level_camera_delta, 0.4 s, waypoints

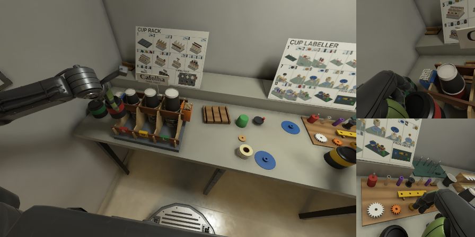R 712 433 248, -3 99 15, 80 -7 59, 76, tips 15 2 125, 23 92 126, 7 92 126, -10 40 66, -22 39 59. L -267 387 411, 8 99 14, 56 8 -83, 42, tips 15 -8 124, 15 -84 125, 6 -45 63, -10 -43 56, -22 -42 51. Base. Head 8 50. Camera 604, 0 77 64, 100 0 0

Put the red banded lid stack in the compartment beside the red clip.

R500500500500500500501t500499500i500500500r500500500l500500500 L523549507500499500484t501489499i501510499r500500500l500500500 B500500500
